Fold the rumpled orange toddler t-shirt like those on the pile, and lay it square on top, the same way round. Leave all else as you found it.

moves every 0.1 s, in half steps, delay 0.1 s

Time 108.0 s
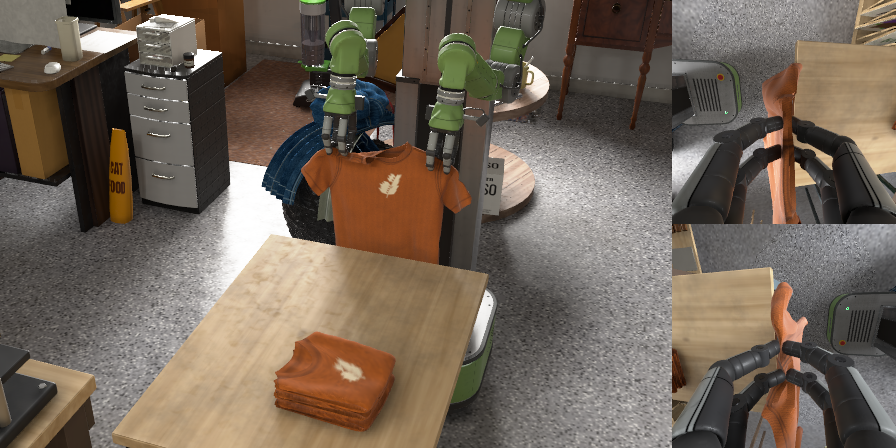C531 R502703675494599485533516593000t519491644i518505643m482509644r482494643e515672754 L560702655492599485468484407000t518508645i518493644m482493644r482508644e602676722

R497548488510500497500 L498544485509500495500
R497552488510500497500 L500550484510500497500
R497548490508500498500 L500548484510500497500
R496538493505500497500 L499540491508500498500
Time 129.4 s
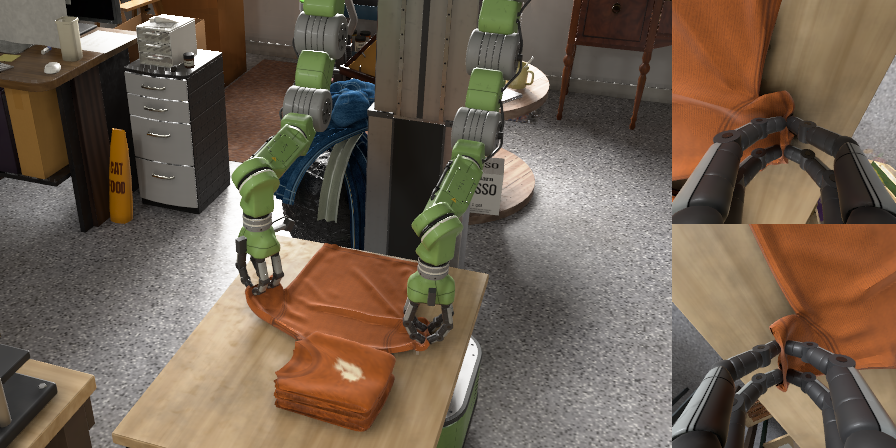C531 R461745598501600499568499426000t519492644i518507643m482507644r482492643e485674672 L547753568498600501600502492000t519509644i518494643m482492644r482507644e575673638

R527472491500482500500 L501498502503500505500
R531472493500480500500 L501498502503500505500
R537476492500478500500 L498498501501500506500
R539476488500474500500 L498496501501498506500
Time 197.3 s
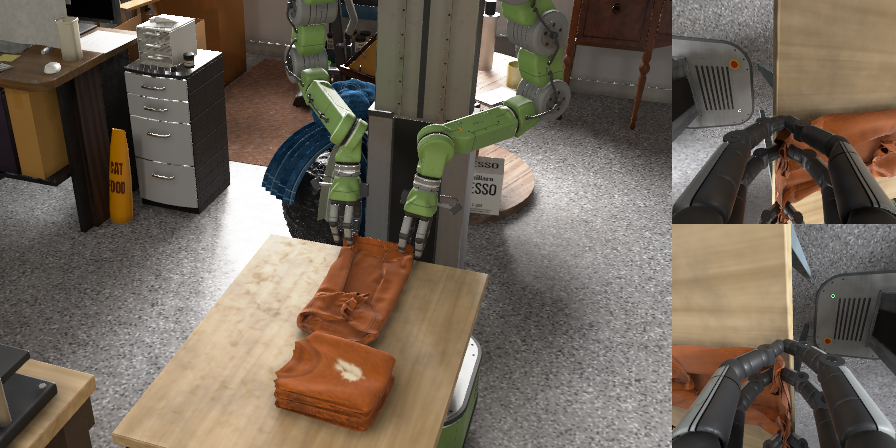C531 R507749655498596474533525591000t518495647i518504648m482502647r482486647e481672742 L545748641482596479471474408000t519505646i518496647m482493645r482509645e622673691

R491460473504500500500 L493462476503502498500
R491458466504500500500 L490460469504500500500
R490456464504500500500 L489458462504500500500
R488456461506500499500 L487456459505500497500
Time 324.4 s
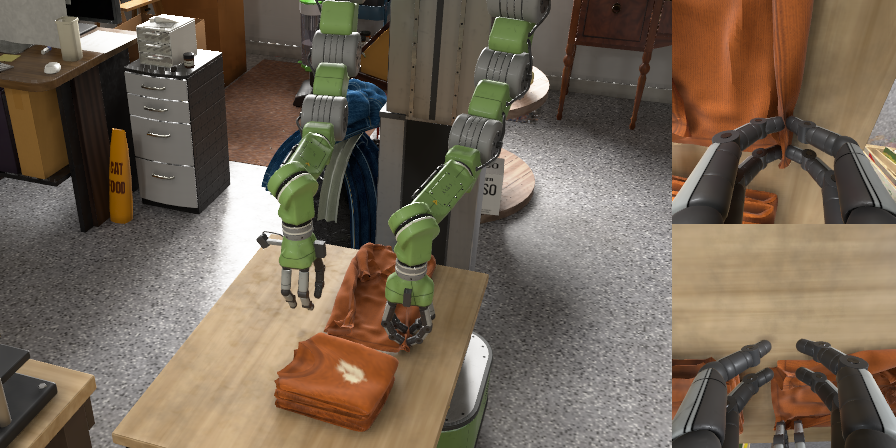C531 R486739579508600499533499595027t518479647i518521647m482521646r482479647e494673656 L536750564500600500598500480000t519508644i518494642m482493643r482509643e574674630

L477482509500506500500
L471486510500506500500
L469494510500506500500
L471502510500506500500
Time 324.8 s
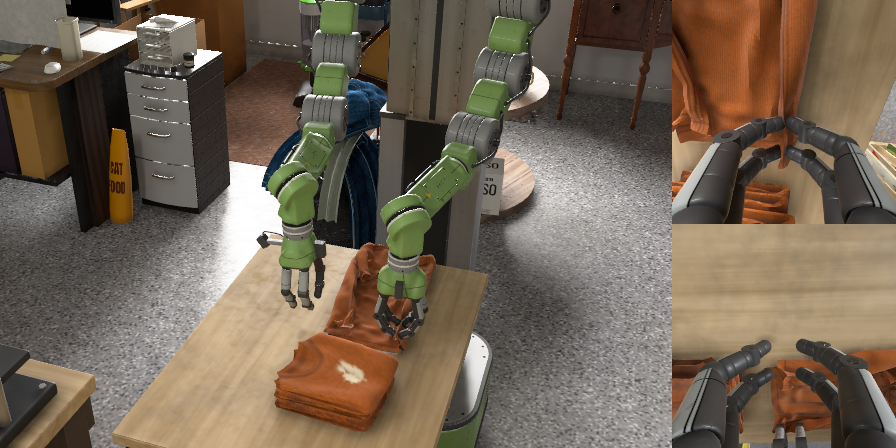C531 R486739579508600499533499595027t518479647i518521647m482521646r482479647e494673656 L532747565500600500597500476000t519508644i518494642m482493643r482508643e572673630

L477510509500506500500m500530482
L482512509498506501500
L491514508
L495510503
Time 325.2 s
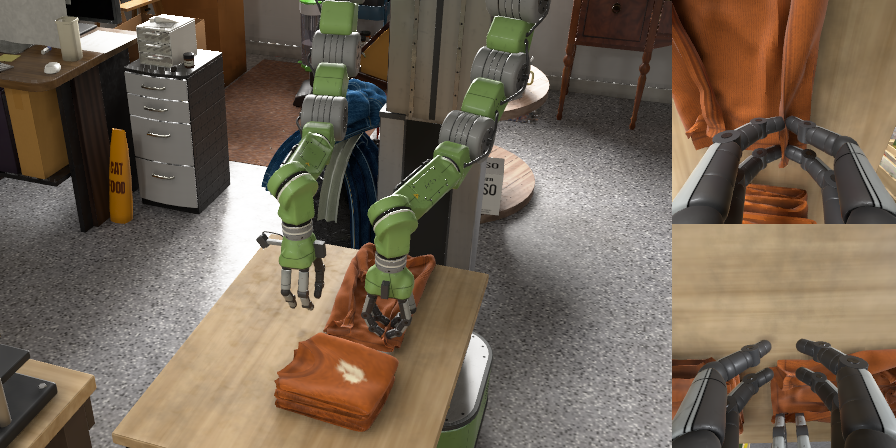C531 R486739579508600499533499595027t518479647i518521647m482521646r482479647e494673656 L527749567500600500596500472000t519508644i518494642m482493644r482509644e569672630

L499506503
L501502502
hold
hold
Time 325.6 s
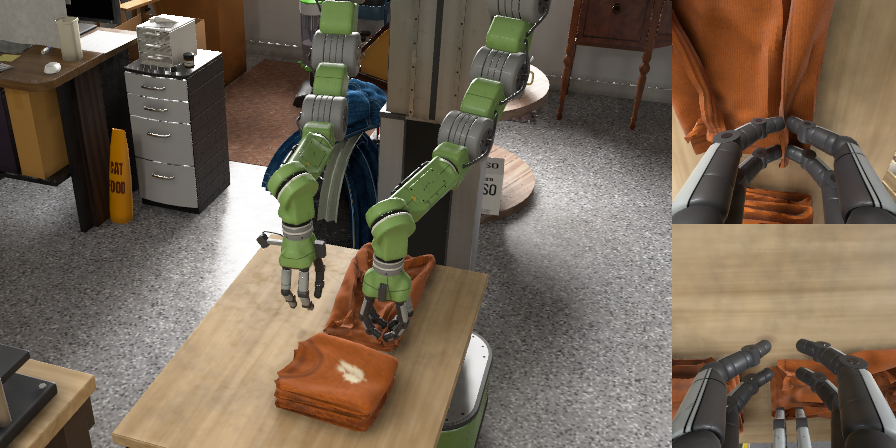C531 R486739579508600499533499595027t518479647i518521647m482521646r482479647e494673656 L526751567500600500596500472000t519508644i518494642m482493644r482509644e569672630

hold
hold
hold
L502498503
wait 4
L497498502t500484492i500522488m500524486r500475486
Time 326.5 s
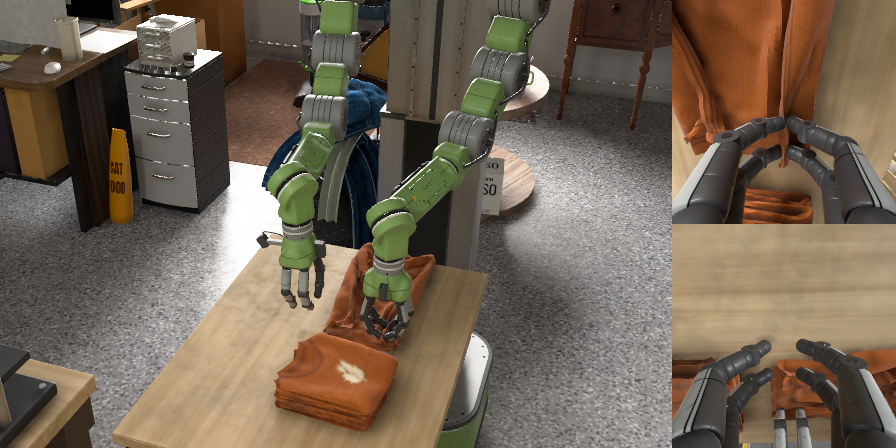C531 R486739579508600499533499595027t518479647i518521647m482521646r482479647e494673656 L526750567500600500596500472000t519508644i518494642m482493644r482509644e569672630

L493498504t500486493i500520490m500522488r500477488
L491496505t500491496i500513494m500515493r500484493
L491496505t499500500i500500501m500502499r500497499
L491492505t500511502i500486503m500488502r500511502
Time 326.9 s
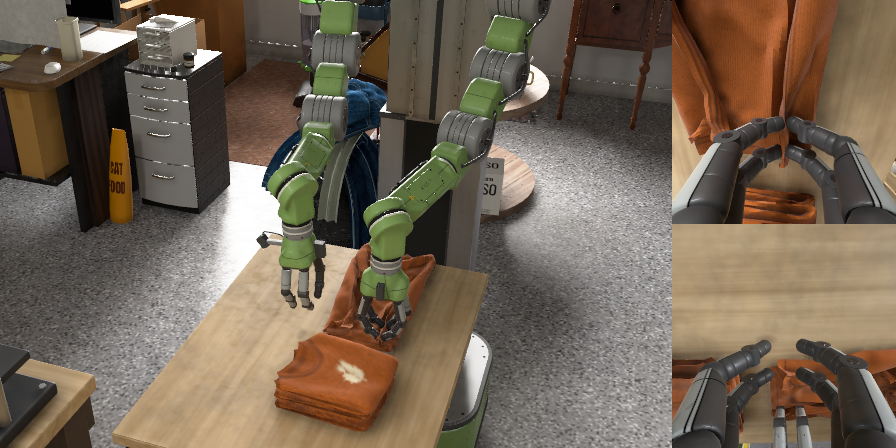C531 R486739579508600499533499595027t518479647i518521647m482521646r482479647e494673656 L525750567500600500596500472000t519509644i518494643m482493644r482509644e568672630

L493488507t500513502i500484503m500486502r500513502
L495478503i500486503m500485503r500514503
L500472500500502500500t500504501i500494501m500494501r500506501
L504472500500512500500r500501500
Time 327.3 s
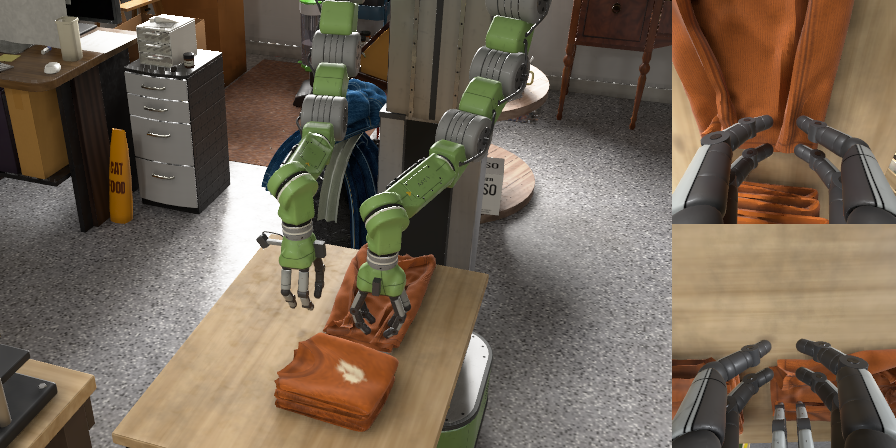C531 R486739579508600499533499595027t518479647i518521647m482521646r482479647e494673656 L523747568500600499596500472026t519521646i518479647m482478647r482522647e567672630

L507478500501522502500t500499500m500501500
L508478498499528503500i500501500r500499500
L510478497498530501500
L511480495498532501500
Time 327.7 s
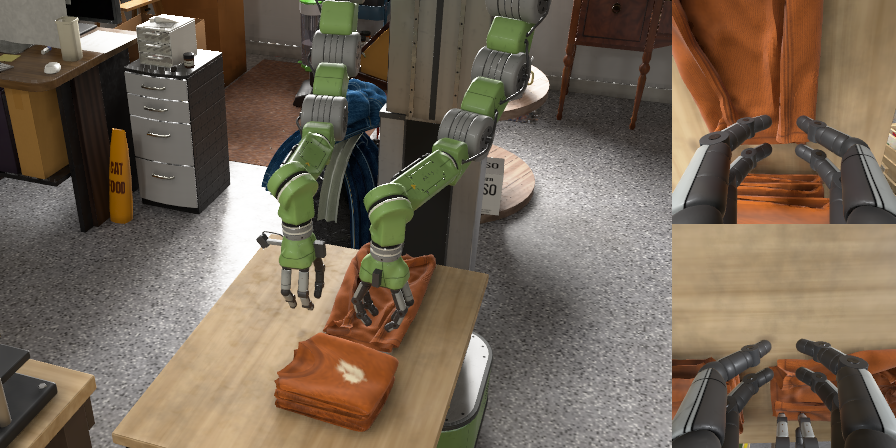C531 R486739579508600499533499595027t518479647i518521647m482521646r482479647e494673656 L524742567499600499590501457026t519521647i518479647m482479647r482522647e569672631

L513484494500534500500
L516490492501534502500
L519494489499534503500t500501500i500499500
L520498488498536501500
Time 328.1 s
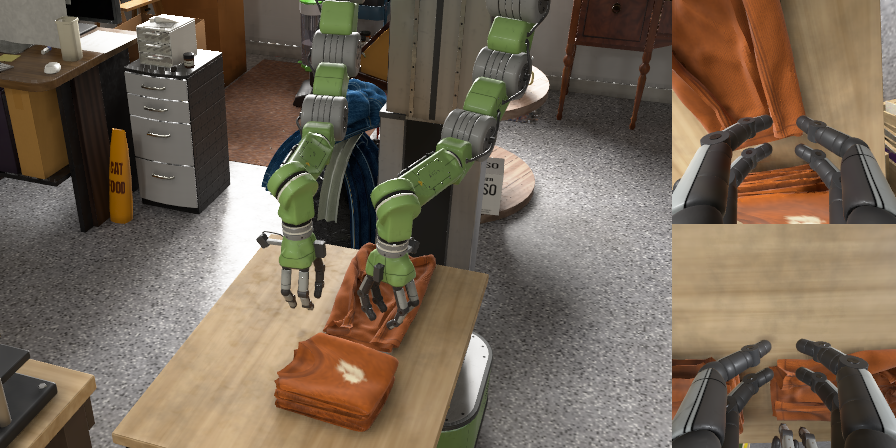C531 R486739579508600499533499595027t518479647i518521647m482521646r482479647e494673656 L527740565497600500577502436025t519521647i518479647m482479647r482521647e570672631

L519498486498536501500
L521496485499536503500
L519496486499538503500
R503500501 L519498489498538501500
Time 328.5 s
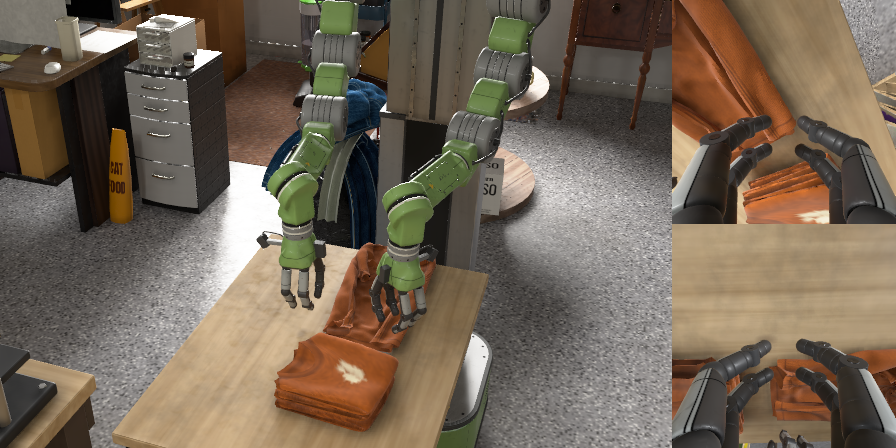C531 R486739579508600499533499595027t518479647i518521647m482521646r482479647e494673656 L531740562496600500560502420027t519522647i518478647m482479647r482521647e572672630

R505500501 L518500491498536501500
R509500499 L511500495498536501500
R512498497r500499500 L504498500498538504500
R514498496 L501498502498538504500
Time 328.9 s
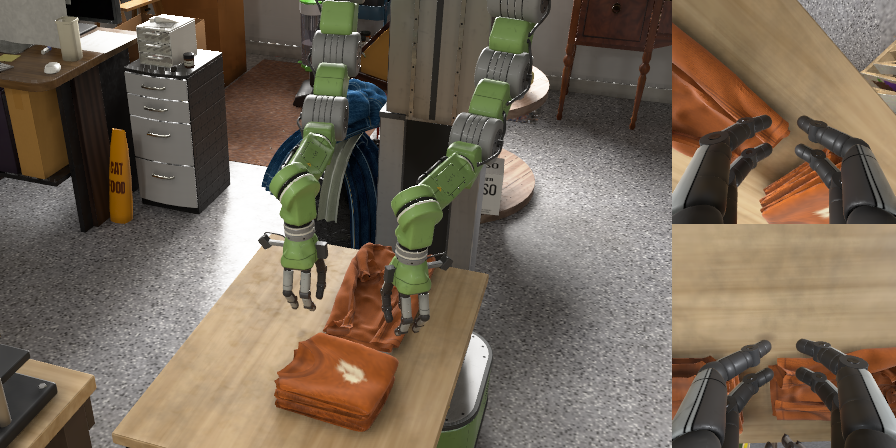C531 R487740578508600499533499595027t518479647i518521647m482521646r482479647e495673656 L534740560495600500533502406027t519522647i518478647m482479647r482521647e574672628

R514498496 L502498503498536501500m500499500r500501500
R512500497 L501498502498536501500
R511502495t500499500m500501500 L501498502498536501500
R512502497 L501498502499534503500
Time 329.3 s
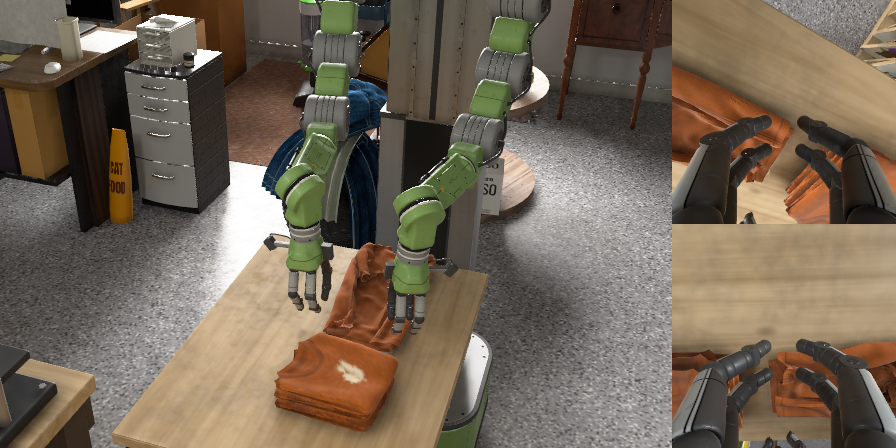C531 R489740577508600499533499595027t518479647i518521647m482521646r482479647e496673655 L534740560493600501506501400027t519522647i518478647m482478647r482522647e574673629

R515500498 L502498503499532503500
R515500498 L502498503498532501500
R512500497 L502498503498532501500
R509500499 L501498502498530501500
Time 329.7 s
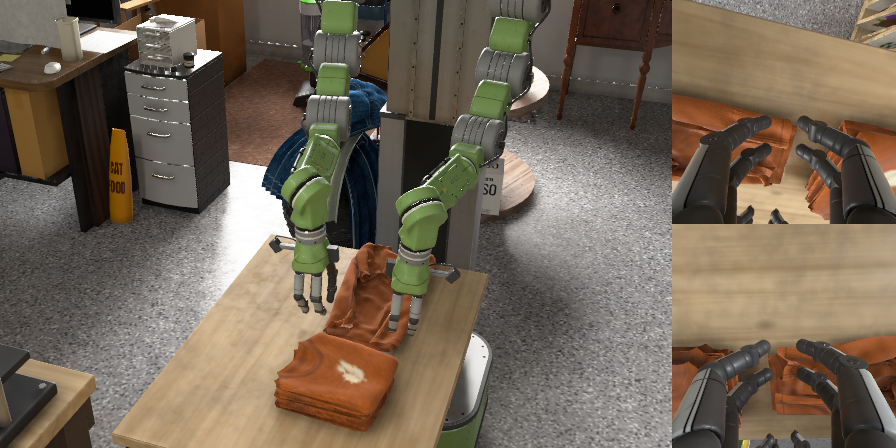C531 R492740576508600499533499595028t518478647i518521647m482522647r482478647e497672654 L534740560492600502482500402027t519522647i518478647m482478647r482522647e574673628

R507500500 L501500502499526503500
R504498500 L499498503500516500500
L499498503500506500500
hold
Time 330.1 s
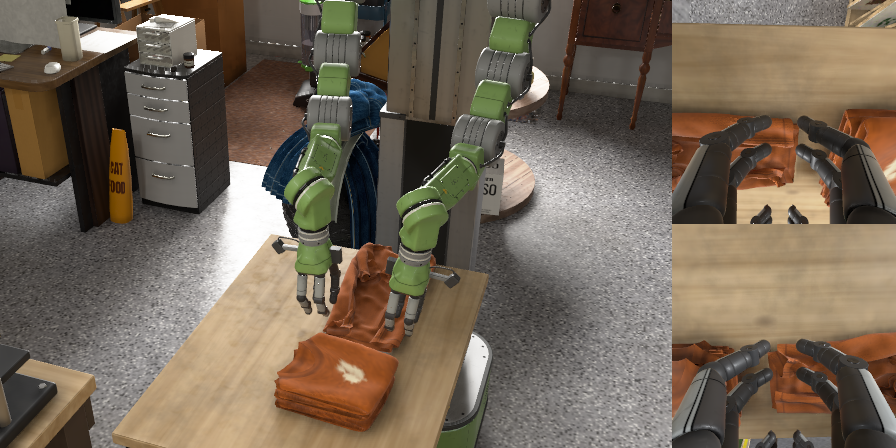C531 R494740575508600499533499595028t518478647i518521647m482522647r482478647e497672654 L534739560492600503467500406027t519522647i518478647m482478647r482522647e574673628

hold
R500506500i500501500r500499500 L501506497
R500514496501500502500t500499500i500502500m500501500r500498500 L499514494499500498500
R500522493 L499520494
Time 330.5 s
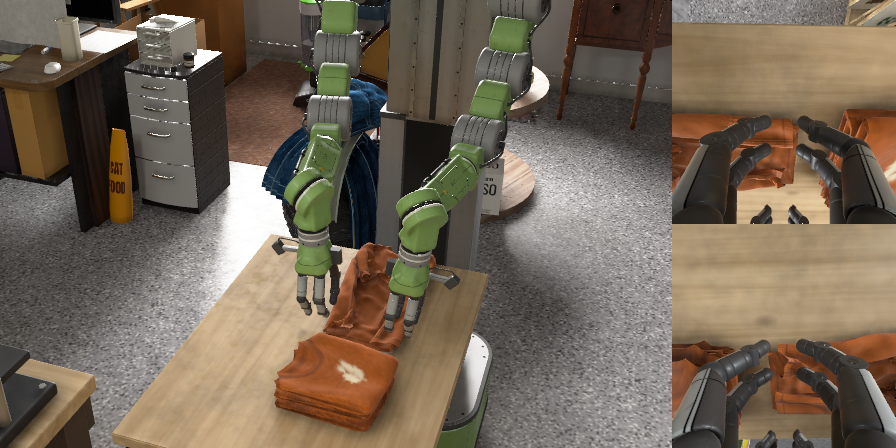C531 R493742575508600499532499595028t518478647i518522647m482522647r482478647e497672653 L534741560492600503467500406027t519522647i518478647m482478647r482522647e574673627

R502526492499500503500t500498500m500502500 L497524495498500497500
R501528495500500504500t500499500i500501500r500499500 L496528498498500497500
R501528497t500499500i500501500r500499500 L495530499498500497500
R501528502499500503500i500501500m500501500r500499500 L497528499498500497500
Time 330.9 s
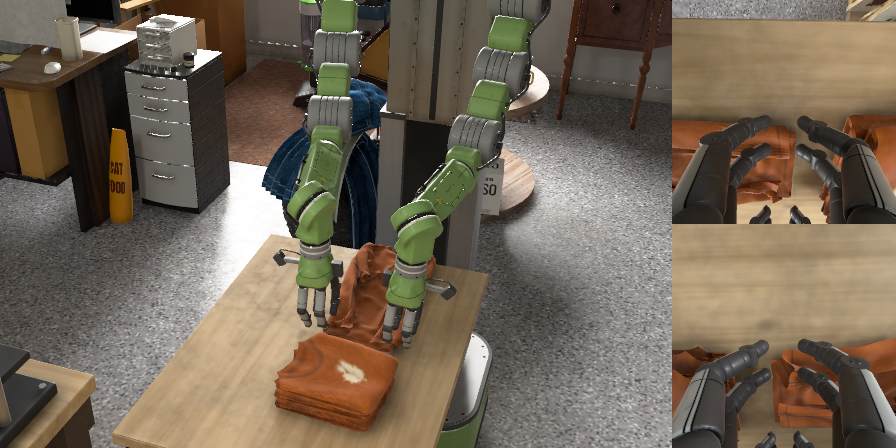C531 R494747573506600500532498595031t518476647i518523647m482524647r482477647e498671650 L533746558494600502467500406027t519522647i518478647m482478647r482522647e573672625

R500528504499500503500t500499500i500501500m500501500r500499500 L499526503498500497500
R500524504500500504500i500501500 L501522502
R499518503t500502500i500498500m500498500r500502500 L501518502499500498500t500498500i500502500m500502500r500498500
R499510503t500504499i500494499m500494499r500506499 L501508502t500496499i500506498m500506498r500494498
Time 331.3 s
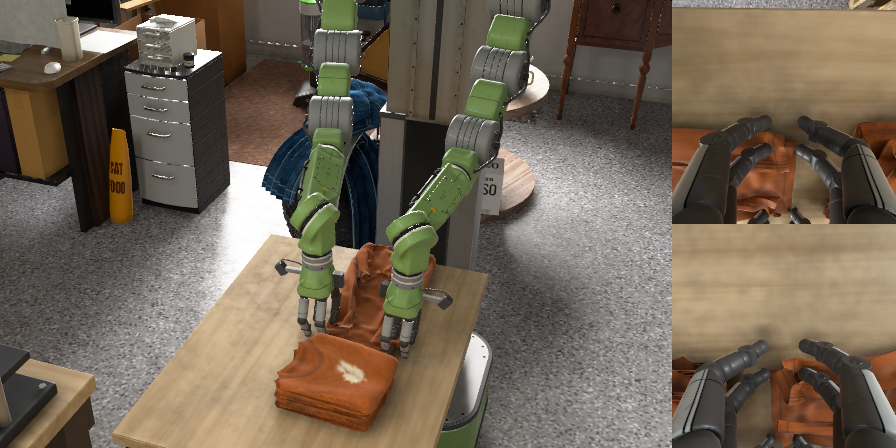C531 R493753573504600500532499595033t518475647i518525647m482525646r482476647e498670649 L532752558496600501467500406027t519522647i518478647m482478647r482522647e571671624

R500508507t500502500i500497500m500498500r500502500 L503506505t500498500i500502500m500502500r500498500
Rt500503499i500495499m500497500r500504499 L503506505t500497499i500504499m500504499r500495499
R500506504t500510497i500486495m500487496r500514495 L503504505t500491497i500513496m500513496r500487496
R501504506t500518493i500475489m500476491r500525489 L501504506t500496500i500503500m500502501r500497500
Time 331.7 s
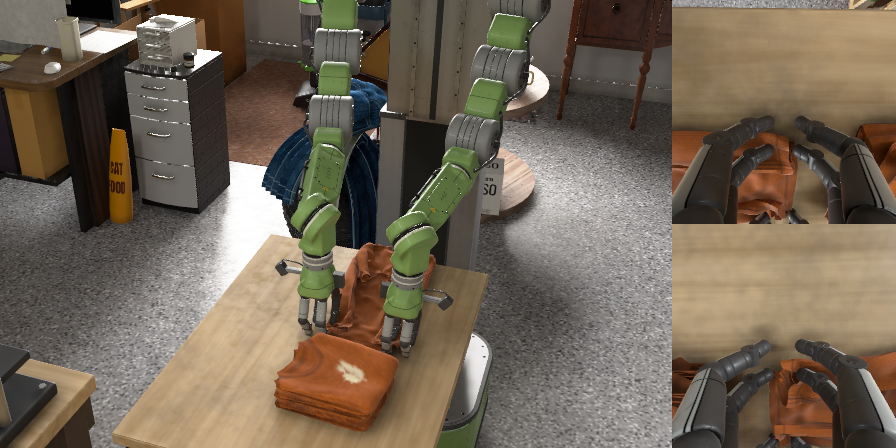C531 R494753574504600500532499595024t518480646i518519646m482521645r482480646e498670648 L533752559496600501467500406019t519518646i518483646m482482645r482517646e571671624

R502504508t500518492i500475488m500474489r500525488 L501502506i500501501m500500502r500498501
R502500508t500517493i500478489m500476489r500523489 L502500508t500500502i500498503m500499503
R503498510t500494505i500509507m500510505r500490505 L503502510t500497501i500502501m500500502r500498501
R503500510t500495505i500508507 L503504510m500501502r500497501
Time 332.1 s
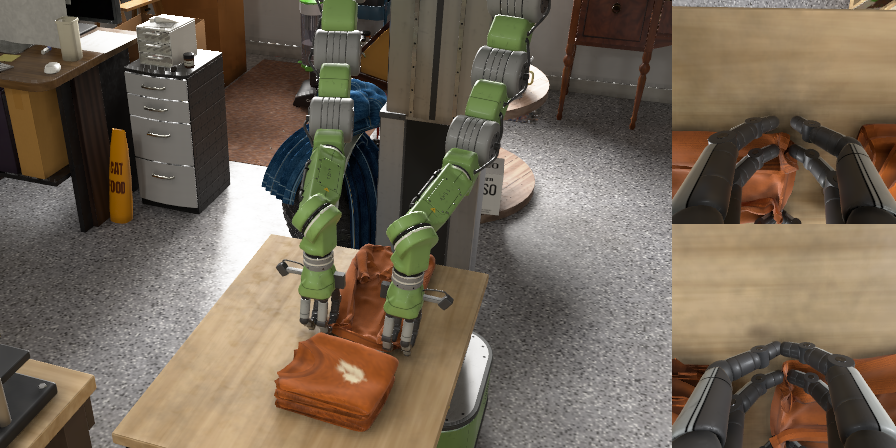C531 R494754575504600500532499595000t518492642i518503640m482510642r482492642e498671650 L533752559496600501467500406011t519514646i518487646m482488645r482513646e571672625

R503502510t500498504i500505506 L503504510t500495500i500504500m500502501r500496500
R502504508t500501502i500499502 L503504510t500495500i500504500m500502501r500495500
R502506508t500504501i500497501 L503506510t500495500i500504500m500502501r500494499
Rt500506500i500495500 Lt500495500i500504500m500502501r500493499
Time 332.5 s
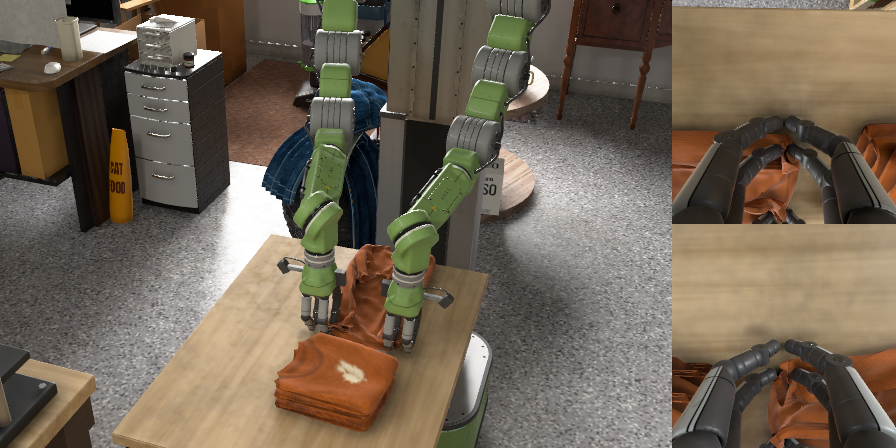C531 R494753575503600499532500595003t519489647i518508647m482516645r482483646e499672651 L533752560496600501467500406001t519508647i518491646m482492645r482512648e572673626

Rt500506500i500495500 Lt500495500i500504500m500502501r500498499
Rt500506499i500494499 Lt500495500i500505500m500503501r500498499
Rt500507499i500494499 Lt500494500i500506500m500504501
Rt500510496i500488494m500492498r500510497 Lt500495499i500507499m500504500
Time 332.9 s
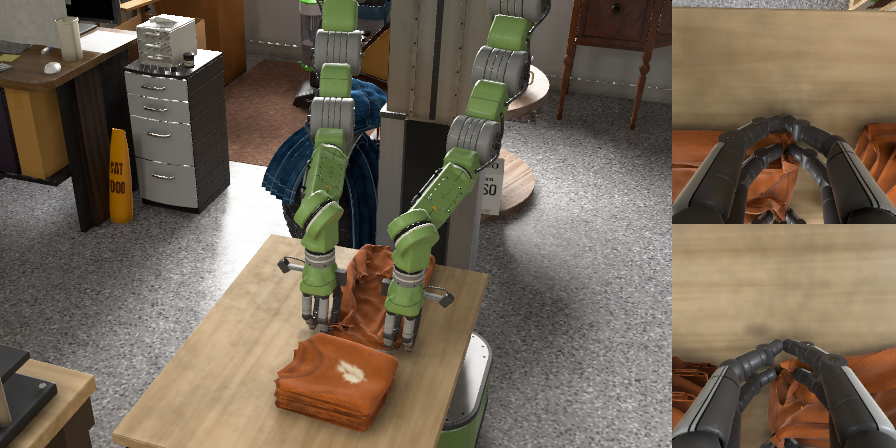C531 R494753576503600499532500595000t519493648i518506648m482517645r482482646e499672651 L533752560496600501467499406000t519505648i518493648m482493646r482512648e572673626

Rt500519489i500474484m500477490r500525489 Lm500505500
Rt500528482i500462473m500466481r500535480 Lt500492496i500509496m500506497r500492497
Rt500528482i500461472m500472483r500528483 Lt500482490i500523487m500520489r500478489
Rr500527484 Lt500473483i500535476m500531479r500465479
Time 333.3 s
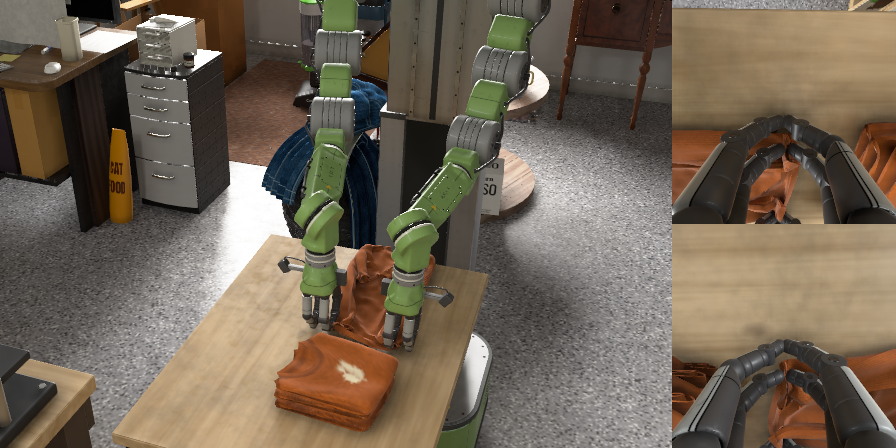C531 R494753576503600500532499595000t519495647i518505647m482509643r482493643e499672651 L533752560497600501467499406000t519505648i518494648m482495647r482512648e572673626

Lt500470480i500540471m500536474r500461474
Lm500535475
hold
Lr500462475
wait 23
R501498506501500497500 L504496507501500502500
R502488511498500497500 L506484510500500504500
R503472512 L508472516
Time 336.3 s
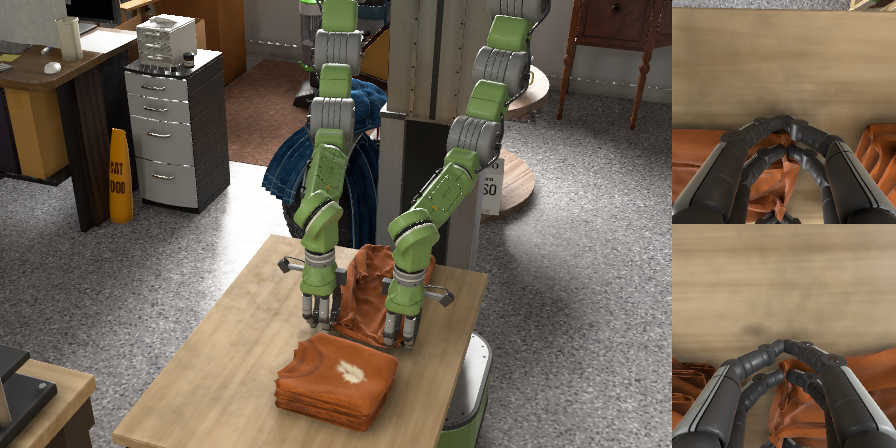C531 R495753576504600500532499595000t519495647i518505647m482509643r482493643e499673652 L534752561496600501467500406000t519503647i518494648m482496646r482511647e572673627

R505460516497500499500 L506462522497500502500
R505456520496500500500 L508458525
R506458525 L508460525497500499500
R507462524498500501500 L508464525498500501500
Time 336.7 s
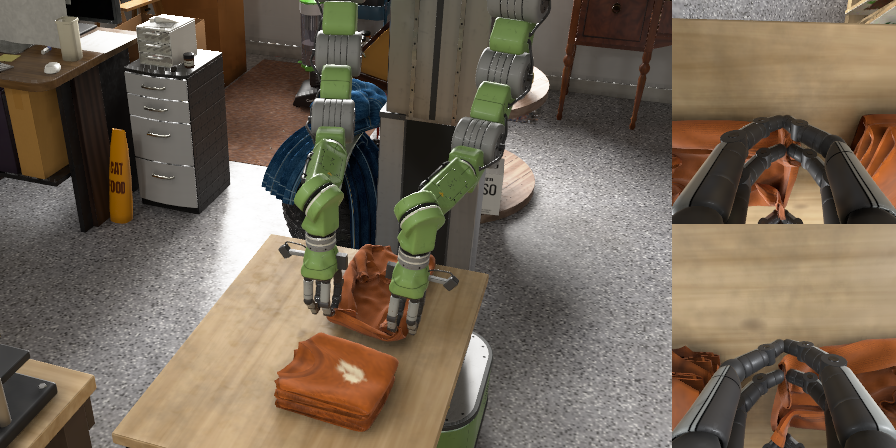C531 R495745580504600497533502595000t519495647i518505647m482509643r482493643e499676658 L535744565494600499467497406000t519503647i518494648m482496646r482511647e576676633

R508468521498500501500 L510470524497500502500
R507474519498500501500 L508476521
R504480518498500501500 L506480517
R503488512 L505488511500500500500
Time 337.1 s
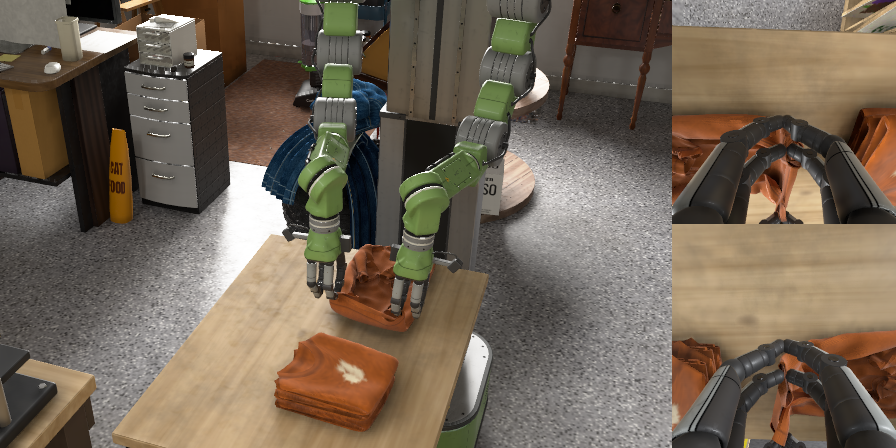C531 R497739583504600495533503594000t519495647i518505647m482509643r482493643e500677664 L537739569493600497467495406000t519503647i518494648m482496646r482511647e579678639

hold
hold
hold
hold
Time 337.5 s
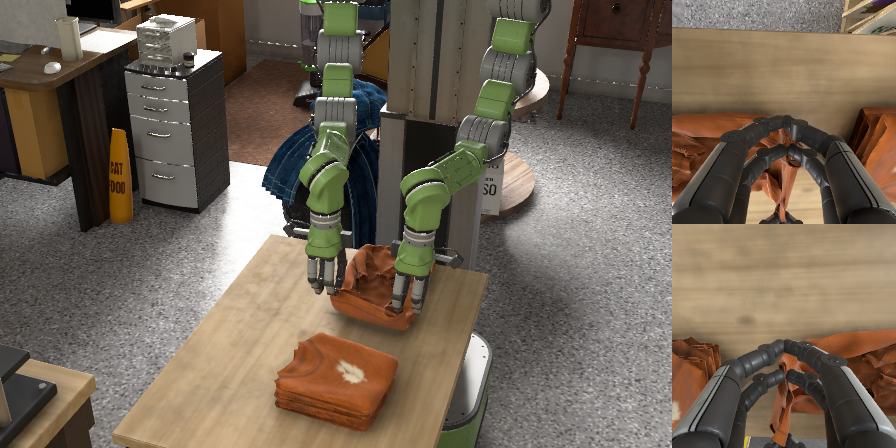C531 R497738585503600495533504594000t519495647i518505647m482509643r482493643e500678665 L537737570493600497467495406000t519503647i518494648m482496646r482511647e579679640

hold
L499500503
hold
hold
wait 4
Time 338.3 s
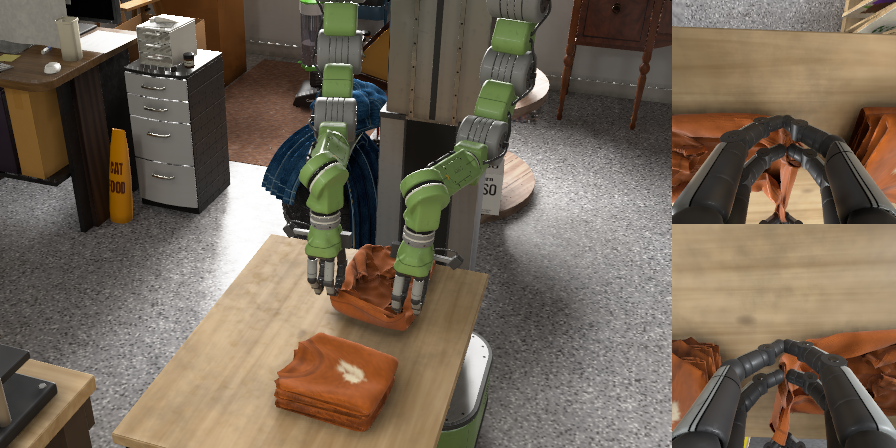C531 R497738585503600495533504594000t519495647i518505647m482509643r482493643e500678665 L537737570493600497467495406000t519503647i518494648m482496646r482511647e579679640

L501498502
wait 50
R503488510497500499500 L503488510499500503500
R506476517496500498500e501500509 L504478518498500504500e509512515
R509468527495500499500m500473484e502510527 L508472525498500504500e506508510
R512466530 L512470530497500502500e513508525
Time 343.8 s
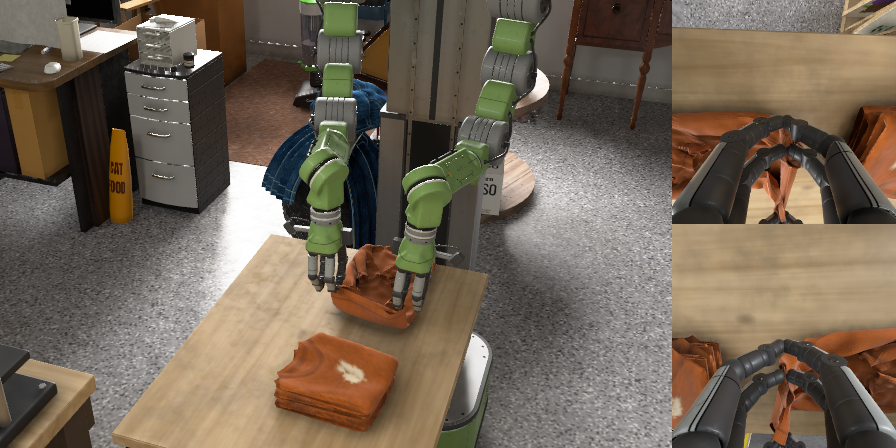C531 R497736586504600494533505594000t519495647i518505647m482509643r482493643e500678667 L538735571492600496467494406000t519503647i518494648m482496646r482511647e580680642

R513468532496500500500 L512466535497500502500e517506532
R513468532496500500500 L512464535496500500500e514506531
R514468538497502502500 L514462538496500500500
R513464541497500502500 L514462543495500503500
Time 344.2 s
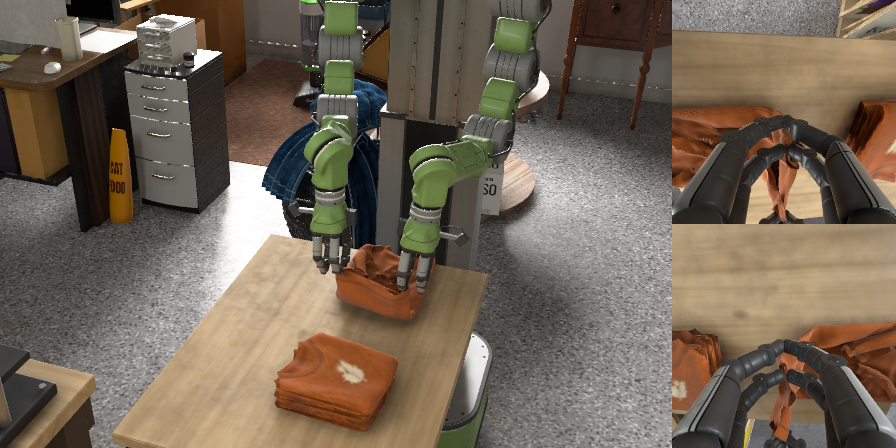C531 R500729592504599490533508594000t519495647i518505647m482509643r482493643e501680675 L540728578490599493468490406000t519503647i518494648m482496646r482511647e584681648

R512460547495500503500 L514462550495500503500
R514460550494500501500 L516464553494500501500
R517470555494500501500 L519470559494500501500
R519480559492500502500 L523478561495500503500
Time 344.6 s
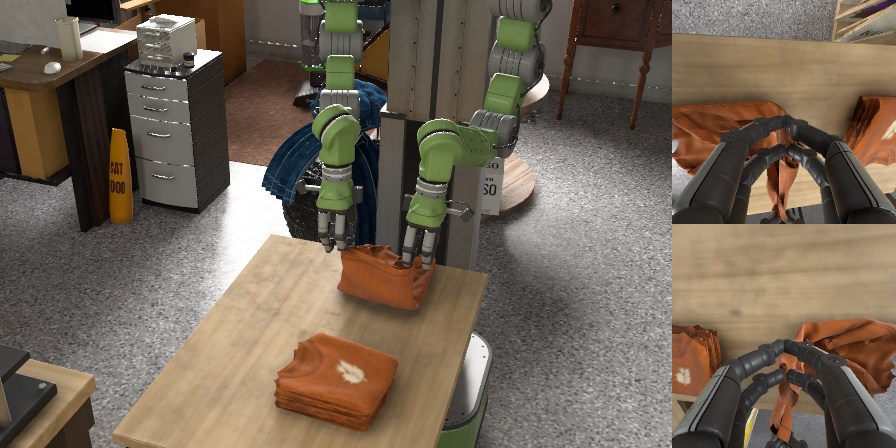C531 R502721601502599486533513593000t519495647i518505647m482509643r482493643e503680685 L543721587489599488468485406000t519503647i518494648m482496646r482511647e589682658

R521486565493502504500 L523486561495498503500
R522490571493502504500 L524492563492498502500
R522502571492500502500 L523502565492500502500
R522514571492500502500 L523514568492500502500
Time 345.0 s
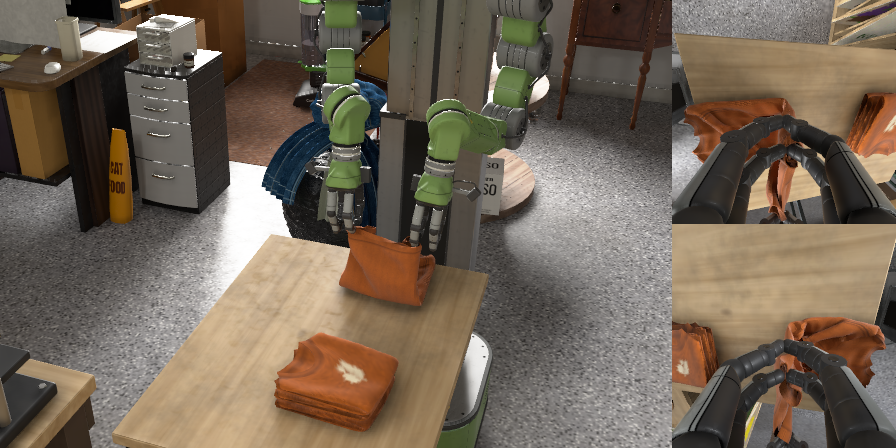C531 R506718614500598480534519592000t519495647i518505647m482509643r482493643e503682700 L547717600487598482469479407000t519503647i518494648m482496645r482511647e597683671

R522524566494500501500 L522524566492500502500
R520530563494500501500 L520530563494500501500
R519534559494500501500 L519536559495500503500
R520538556496500500500 L519538559495500503500
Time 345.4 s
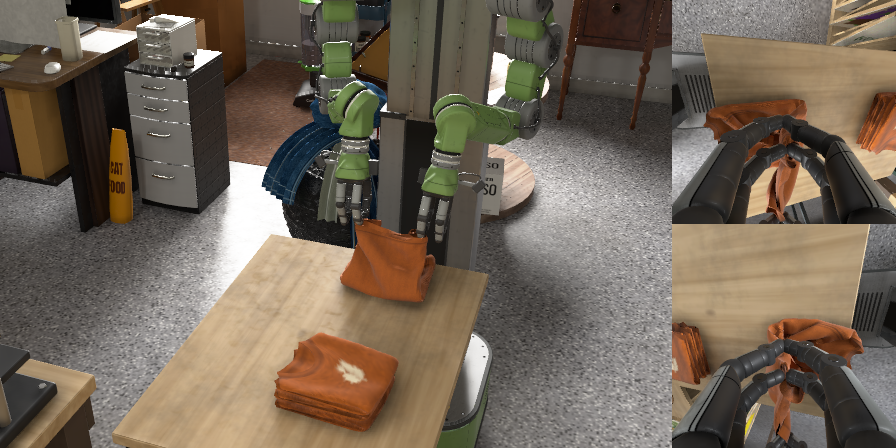C531 R511722628498597474533525591000t519495647i518505647m482509643r482493643e501682718 L552721614485596477470473409000t519503647i518494648m482496645r482511647e608683685

R520542551497500502500 L520540556
R517542548497500502500 L520540551497500502500
R515544544496500500500 L516540546497500502500
R513544541496500500500m500473484 L513540541495500503500
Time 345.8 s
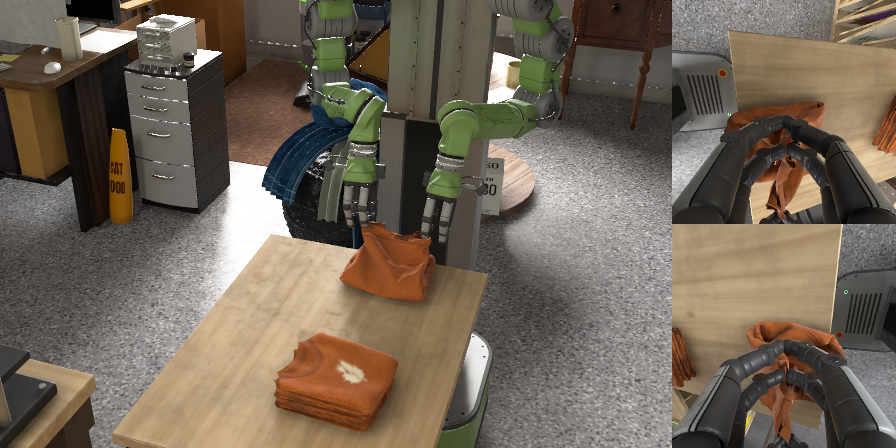C531 R515730639496596471533528590000t519495647i518505647m482509643r482493643e495681730 L556729625484595474470470409000t519503647i518494648m482496645r482511647e621679694

R511542538496500500500 L511542538
R511536533496500500500 L510542536497500502500
R510534531 L510540531
R508534528498500501500 L508536525497500499500
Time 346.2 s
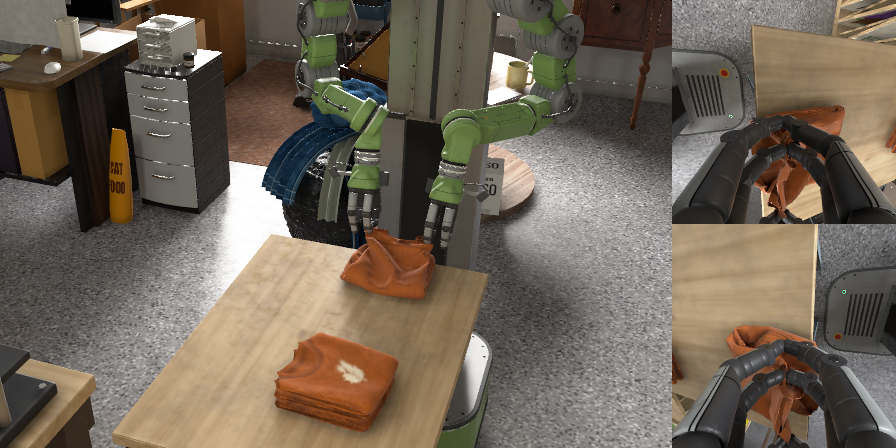C531 R517739647496595468533532589000t519495647i518505647m482509643r482493643e487679737 L558738633483594471471467410000t519503647i518494648m482496645r482511647e632676695

R507532524 L507530519
R507530519 L508526516498500501500
R505518511 L503516510
hold
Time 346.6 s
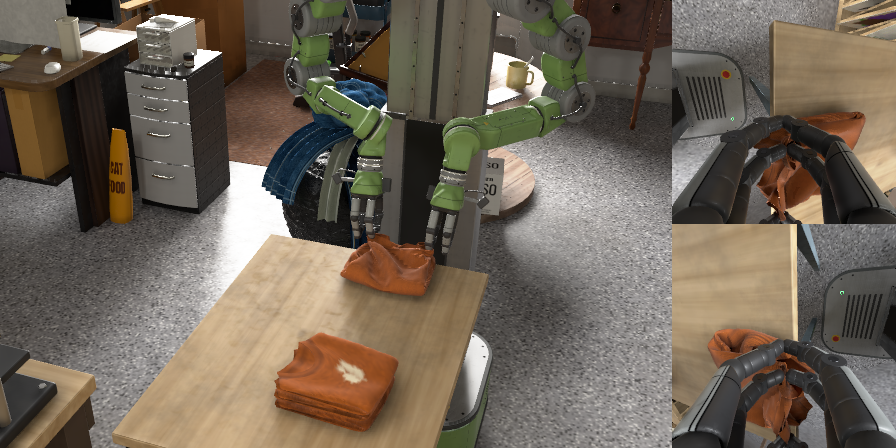C531 R519745652495594467533533589000t519495647i518505647m482509643r482493643e481678738 L560744637483594470471466411000t519503647i518494648m482496645r482511647e638674692

hold
R500500500
Lm500534476
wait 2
R501500497 L499500498
hold
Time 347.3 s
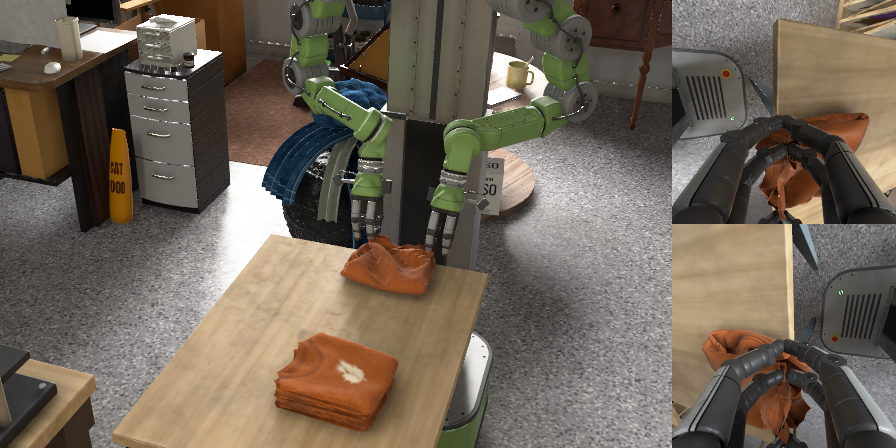C531 R519746652495594467533532589000t519495647i518505647m482509643r482493643e481678738 L560746638482594469471465411000t519503647i518494648m482496645r482511647e638674692

hold
hold
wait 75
R498488492 L498488492501500497500
R498476485501500502500 L495474484
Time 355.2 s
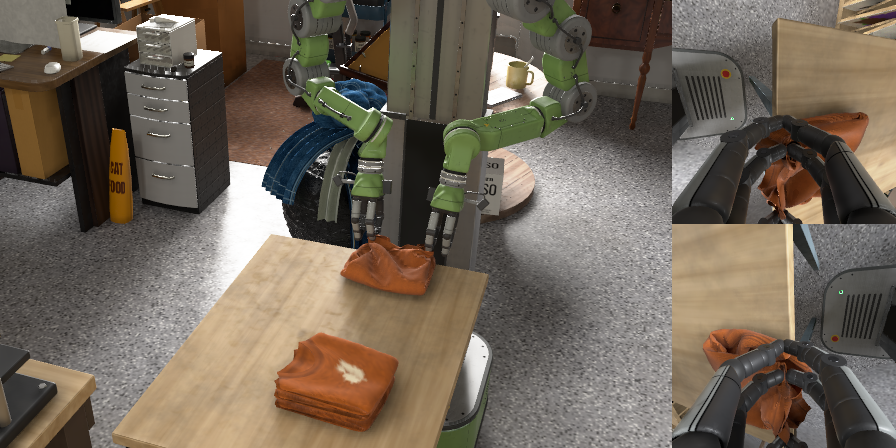C531 R519746652495594467533532589000t519495647i518505647m482509643r482493643e481678738 L560745638483594470471466411000t519503647i518494648m482496645r482511647e638674692

R495468477502500503500 L492466479501500497500
R493466474 L490466476501500497500
R490462469503500501500 L490462471503500498500
R488460465503500498500 L487460468
